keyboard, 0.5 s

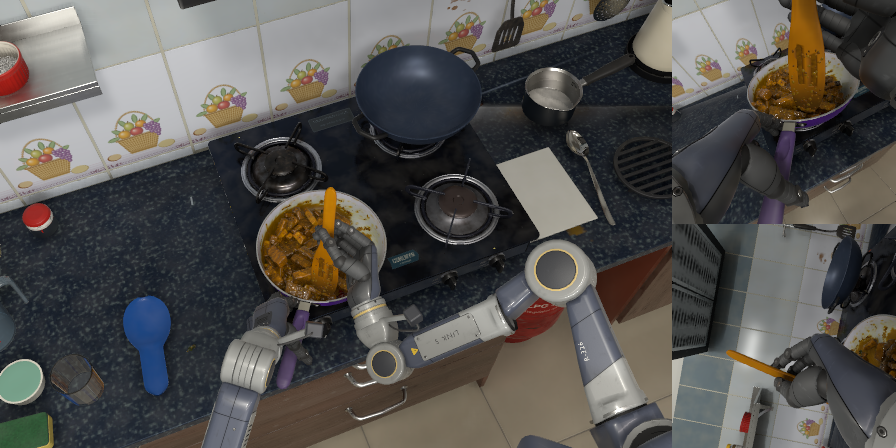R -42 984 598, -77 -47 43, 41 16 90, 0, tips 17 44 122, 31 60 127, 3 54 126, -12 51 121, -24 55 108. L -94 1163 501, 36 93 10, 27 0 -96, 94, tips 15 7 124, 24 -101 125, 6 -101 126, -9 -40 66, -21 -39 60. Base. Camera 1351, -2 85 53, 100 2 0

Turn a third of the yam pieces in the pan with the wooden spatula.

R> a1 f35 w11 k1
